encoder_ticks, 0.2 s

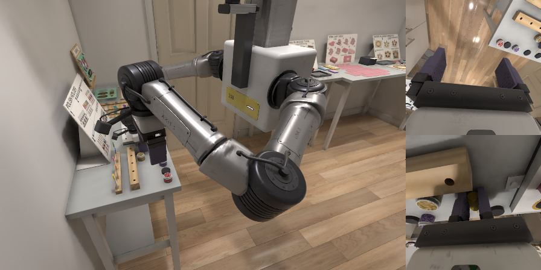R joints 71 49 -93 108 81 -81 -114, 449 -233 15, -15 2 -99, -12 -99 0, 19. L joints 82 35 -61 106 90 -115 69, 494 165 285, 0 0 -100, 0 -100 0, 94. Torso joints 374. Base. Camera 590 616 601, -40 -74 -53, -88 47 0
2858,2608,992,3273,2968,1125,755,19,2976,2450,1356,3256,3071,738,2834,94,374,0,0,2048

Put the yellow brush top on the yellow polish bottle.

2882,2612,986,3284,2985,1118,759,11,2976,2449,1356,3256,3071,738,2834,94,374,0,0,2048
